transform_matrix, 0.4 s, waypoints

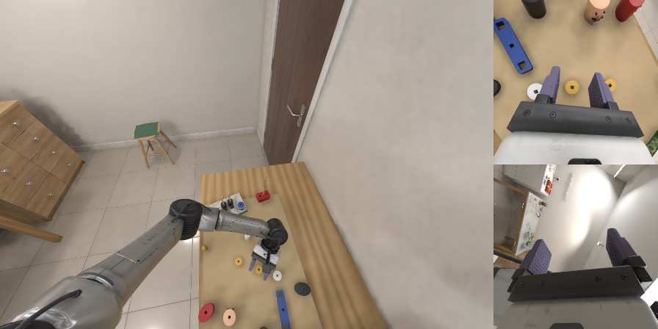R -157 -241 988, -85 49 -20, -41 -35 84, 94. L 324 24 82, -71 5 -71, 7 100 0, 50. Base. Head 25 51. Camera 229 32 833, 57 27 -78, 43 -90 0
right matrix: -0.342 -0.406 -0.847 -0.157 -0.796 -0.354 0.491 -0.241 -0.500 0.842 -0.202 0.988; gripper: 0.094
left matrix: -0.705 0.068 -0.706 0.324 0.048 0.998 0.048 0.024 0.708 0.000 -0.707 0.082; gripper: 0.050
base: 0.000 0.000 0.000
head: 0.441 0.891

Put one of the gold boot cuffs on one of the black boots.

left matrix: -0.706 0.003 -0.708 0.330 0.002 1.000 0.002 0.025 0.708 0.000 -0.706 0.034
